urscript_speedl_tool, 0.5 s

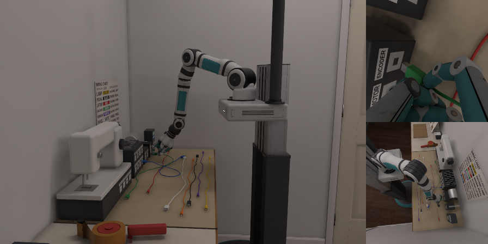R -165 520 1992, -56 82 12, 60 49 -63, 22, tips 0 24 114, 7 -4 131, -18 -16 86, -6 7 131, -27 -9 147. Base. Camera 561, 0 15 99, 100 0 0

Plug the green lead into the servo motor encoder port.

speedl(in_tool([-0.010, -0.007, 0.014, -0.06, -0.09, 0.02]), a=5)
rq_move(225)
set_thumb([0.000, 0.000, 0.000])
set_index([0.000, 0.000, 0.000])
set_middle([0.000, 0.000, 0.000])
set_ring([0.000, 0.000, 0.000])
set_little([0.000, 0.000, 0.000])
set_base([0.000, 0.000, 0.000])
